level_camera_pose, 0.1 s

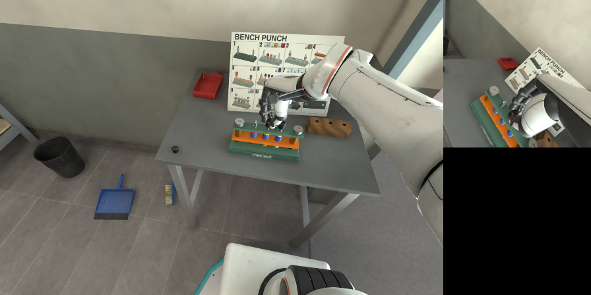R 153 451 479, -3 100 6, -24 -7 97, 10, tips 21 47 176, 34 78 178, 9 78 177, -14 61 80, -31 59 72. Base. Camera 597, 0 78 63, 100 0 0
R538613370497600506476493597010t500500500i500500500m500500500r500500500l500500500 B500500500

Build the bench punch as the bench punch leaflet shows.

R538614370497600506476493597000t504534487i495482493m499487494l501499500
